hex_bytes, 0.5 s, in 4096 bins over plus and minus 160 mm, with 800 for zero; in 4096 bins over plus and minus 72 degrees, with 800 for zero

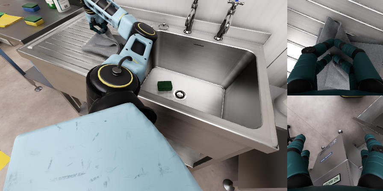R 427 267 -177, 0 100 0, -34 0 94, 112, tips 19 -66 131, 19 66 131, -19 66 131, -19 -66 131. L -227 347 711, 2 88 47, 100 1 -6, 0, tips 18 3 132, 19 -7 133, -19 -13 131, -19 3 131. Camera 1301, 0 80 59, 100 0 0

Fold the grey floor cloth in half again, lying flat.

800800800800800800000800800800800800800800800800800800800800800800800800800C8E80098585F8006498878006B68718009CD883
